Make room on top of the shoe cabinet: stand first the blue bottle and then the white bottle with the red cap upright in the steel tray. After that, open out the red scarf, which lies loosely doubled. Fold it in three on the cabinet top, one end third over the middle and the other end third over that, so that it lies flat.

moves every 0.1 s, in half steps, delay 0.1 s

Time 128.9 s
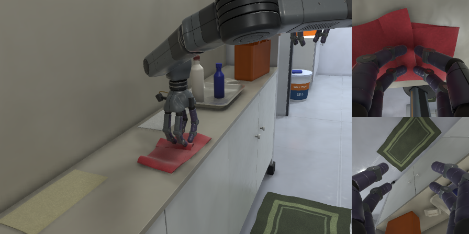C521 R636550575500600500405500469079t522451676i522549676m478549676r478451676e737501540 L497612486500600500559500581012t522515676i522484676m478485676r478516676e530508392

L529494538
L524478534
L522458530t500504500i500496500m500496500r500504500
L521434525t500512500i500488500m500488500r500512500
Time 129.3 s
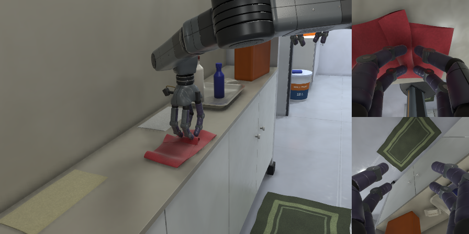C521 R636550575500600500405500469079t522451676i522549676m478549676r478451676e737501540 L503609494500600500559500581012t522516676i522484676m478484676r478516676e529510396

L521418522
L516420515
L513430510
L509448505
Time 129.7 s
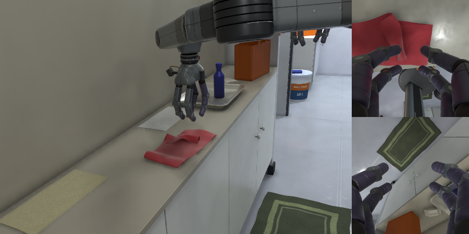C521 R636550575500600500405500469079t522451676i522549676m478549676r478451676e737501540 L507592498500600500559500581035t522527676i522473676m478473676r478527676e529509396

L506468502
L503484502
hold
hold
